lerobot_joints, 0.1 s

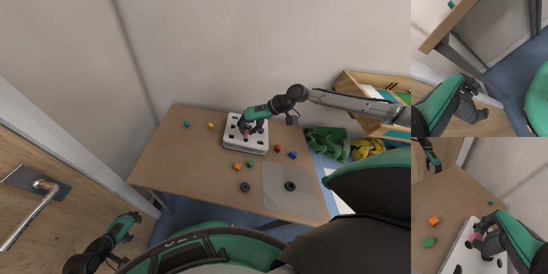R joints 49 85 -62 109 109 -47 -48, 418 -308 918, 0 0 -100, 52 86 0, 13, tips 16 34 124, 23 61 125, 6 62 125, -10 42 57, -22 41 52. L joints -36 32 -8 108 34 -27 -20, 245 238 644, 0 1 -100, -88 47 1, 40, tips 15 -19 125, 21 -74 125, 4 -74 125, -12 -75 122, -27 -77 109. Torso joints 303. Base. Camera 104 -23 1353, 60 -19 -78, -28 -96 2
{"right_j1.pos": 49.2, "right_j2.pos": 84.9, "right_j3.pos": -61.8, "right_j4.pos": 109.1, "right_j5.pos": 108.7, "right_j6.pos": -47.4, "right_j7.pos": -48.3, "right_grip.pos": 13, "right_thumb_x.pos": 15.6, "right_thumb_y.pos": 33.8, "right_thumb_z.pos": 123.6, "right_index_x.pos": 23.5, "right_index_y.pos": 61.1, "right_index_z.pos": 124.7, "right_middle_x.pos": 6.1, "right_middle_y.pos": 61.6, "right_middle_z.pos": 124.9, "right_ring_x.pos": -10.0, "right_ring_y.pos": 41.6, "right_ring_z.pos": 56.8, "right_little_x.pos": -21.7, "right_little_y.pos": 41.3, "right_little_z.pos": 51.5, "left_j1.pos": -36.2, "left_j2.pos": 32.2, "left_j3.pos": -7.5, "left_j4.pos": 108.0, "left_j5.pos": 34.2, "left_j6.pos": -27.1, "left_j7.pos": -20.4, "left_grip.pos": 42, "left_thumb_x.pos": 14.8, "left_thumb_y.pos": -19.1, "left_thumb_z.pos": 124.6, "left_index_x.pos": 20.9, "left_index_y.pos": -74.3, "left_index_z.pos": 125.3, "left_middle_x.pos": 4.1, "left_middle_y.pos": -74.3, "left_middle_z.pos": 125.1, "left_ring_x.pos": -12.4, "left_ring_y.pos": -74.9, "left_ring_z.pos": 121.7, "left_little_x.pos": -27.4, "left_little_y.pos": -77.0, "left_little_z.pos": 109.2, "t1.pos": 303.0, "forward.pos": 0.0, "left.pos": 0.0, "turn_left.pos": 0.0}

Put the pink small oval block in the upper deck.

{"right_j1.pos": 48.0, "right_j2.pos": 84.2, "right_j3.pos": -62.3, "right_j4.pos": 106.5, "right_j5.pos": 110.0, "right_j6.pos": -46.8, "right_j7.pos": -51.5, "right_grip.pos": 0, "right_thumb_x.pos": 16.7, "right_thumb_y.pos": 55.9, "right_thumb_z.pos": 114.6, "right_index_x.pos": 21.5, "right_index_y.pos": 49.7, "right_index_z.pos": 120.7, "right_middle_x.pos": 6.0, "right_middle_y.pos": 49.2, "right_middle_z.pos": 119.0, "right_ring_x.pos": -10.2, "right_ring_y.pos": 41.8, "right_ring_z.pos": 56.7, "right_little_x.pos": -21.4, "right_little_y.pos": 41.3, "right_little_z.pos": 51.3, "left_j1.pos": -36.2, "left_j2.pos": 32.2, "left_j3.pos": -7.5, "left_j4.pos": 108.0, "left_j5.pos": 34.2, "left_j6.pos": -27.1, "left_j7.pos": -20.4, "left_grip.pos": 42, "left_thumb_x.pos": 15.4, "left_thumb_y.pos": -19.1, "left_thumb_z.pos": 123.8, "left_index_x.pos": 20.9, "left_index_y.pos": -74.7, "left_index_z.pos": 125.3, "left_middle_x.pos": 4.1, "left_middle_y.pos": -74.9, "left_middle_z.pos": 124.8, "left_ring_x.pos": -12.4, "left_ring_y.pos": -75.1, "left_ring_z.pos": 121.7, "left_little_x.pos": -27.5, "left_little_y.pos": -76.9, "left_little_z.pos": 109.3, "t1.pos": 303.0, "forward.pos": 0.0, "left.pos": 0.0, "turn_left.pos": 0.0}
